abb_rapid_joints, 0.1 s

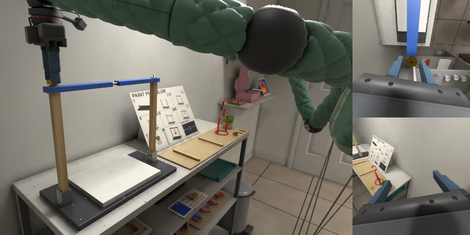R joints 9 41 41 133 -100 85 -30, 574 -515 408, 84 43 -34, 54 -76 36, 110. L joints 101 54 -88 50 -92 102 -117, 903 740 386, 0 0 -100, -93 38 0, 44. Torso joints 735. Base. Camera 379 1115 465, 41 -87 -28, -90 -44 6
T_ROB_R: MoveAbsJ [8.7,40.6,41.0,132.6,-99.8,85.1,-30.1], vmax, fine, tool0;
T_ROB_R: g_MoveTo 110.0;
T_ROB_L: MoveAbsJ [101.5,54.3,-88.4,49.5,-92.0,102.1,-117.1], vmax, fine, tool0;
T_ROB_L: g_MoveTo 43.7;
Set_torso [734.7];
Set_base [0.0,0.0,0.0];

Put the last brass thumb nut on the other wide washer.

T_ROB_R: MoveAbsJ [8.7,40.6,41.0,132.7,-99.7,85.2,-30.1], vmax, fine, tool0;
T_ROB_L: MoveAbsJ [102.8,55.6,-87.6,54.3,-91.6,103.1,-110.6], vmax, fine, tool0;
Set_base [0.1,0.0,0.0];
